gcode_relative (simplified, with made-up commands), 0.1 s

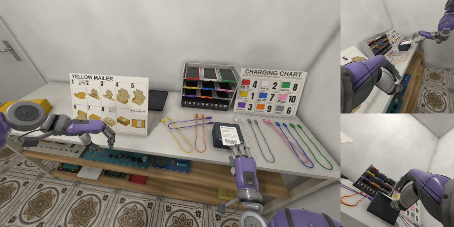R 468 -219 853, 88 -6 -47, 47 -3 88, 31, tips 15 24 125, 21 70 125, 4 70 125, -12 70 122. L 420 256 915, -12 -26 -96, -63 76 -13, 15, tips 15 -32 124, 21 -61 126, 4 -62 125, -13 -62 122. Base. Camera 172 6 1312, 74 6 -66, 8 -100 0

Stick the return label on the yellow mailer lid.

T1 G91 G1 X10.7 Y-2.1 Z-4.6
T2 G91 G1 X0.0 Y0.0 Z0.0 A0.0 B0.0 C0.0 S15.3
